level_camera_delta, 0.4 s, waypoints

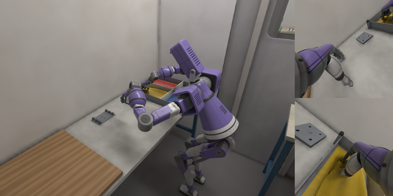R -45 915 1618, -1 100 1, -83 -2 55, 18, tips 15 24 124, 15 70 125, 6 44 74, -10 40 66. L -163 786 1205, 0 100 0, 71 0 -71, 89, tips 15 5 124, 21 -99 126, 3 -99 125, -13 -100 122. Base. Camera 1760, -1 52 85, 100 2 0

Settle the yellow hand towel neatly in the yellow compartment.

R505500497500500500492t500504500i500495500m499500500r499500500 L500500500500500500499t500500500i500501500m500501500r500500500 B500500500
